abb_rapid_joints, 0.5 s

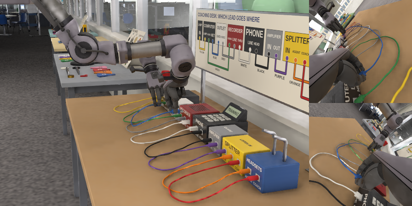R joints 30 -2 65 36 -94 -100, 547 -146 912, 14 3 -99, -20 98 0, 10, tips 15 33 124, 22 59 125, 5 59 125, -12 43 55, -28 40 51. L joints 21 0 70 37 -80 -90, 524 169 854, 15 1 -99, -10 100 0, 10, tips 15 -34 124, 22 -59 126, 5 -59 125, -12 -43 55, -28 -40 51. Torso joints 603. Base. Camera 303 -1464 1291, 13 96 -26, 99 -13 0
T_ROB_R: MoveAbsJ [30.3,-2.3,65.4,36.0,-94.2,-99.9], vmax, fine, tool0;
T_ROB_R: g_MoveTo 10.4;
T_ROB_R: Set_thumb [14.9,33.5,124.0];
T_ROB_R: Set_index [21.5,59.2,125.2];
T_ROB_R: Set_middle [5.0,58.6,124.6];
T_ROB_R: Set_ring [-11.8,43.5,55.3];
T_ROB_R: Set_little [-27.7,40.1,50.8];
T_ROB_L: MoveAbsJ [20.5,-0.1,69.8,36.7,-79.8,-90.5], vmax, fine, tool0;
T_ROB_L: g_MoveTo 9.7;
T_ROB_L: Set_thumb [15.0,-34.4,123.7];
T_ROB_L: Set_index [21.5,-59.3,125.7];
T_ROB_L: Set_middle [5.0,-59.1,124.9];
T_ROB_L: Set_ring [-11.8,-42.9,55.5];
T_ROB_L: Set_little [-27.7,-40.1,50.5];
Set_torso [603.4];
Set_base [0.0,0.0,0.0];

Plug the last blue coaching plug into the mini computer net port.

T_ROB_R: MoveAbsJ [30.4,-2.3,65.3,36.0,-94.2,-99.9], vmax, fine, tool0;
T_ROB_R: g_MoveTo 0.0;
T_ROB_R: Set_thumb [17.9,55.7,116.0];
T_ROB_R: Set_index [20.5,45.5,120.0];
T_ROB_R: Set_middle [5.0,48.8,120.5];
T_ROB_R: Set_ring [-11.6,43.6,55.3];
T_ROB_R: Set_little [-27.3,39.5,51.4];
T_ROB_L: MoveAbsJ [25.8,0.4,60.5,37.5,-76.8,-92.5], vmax, fine, tool0;
T_ROB_L: g_MoveTo 0.0;
T_ROB_L: Set_thumb [18.9,-65.2,109.4];
T_ROB_L: Set_index [19.5,-39.3,116.7];
T_ROB_L: Set_middle [5.0,-44.2,117.0];
T_ROB_L: Set_ring [-11.7,-42.9,55.4];
T_ROB_L: Set_little [-27.4,-39.7,50.9];
Set_base [-0.1,0.0,0.0];
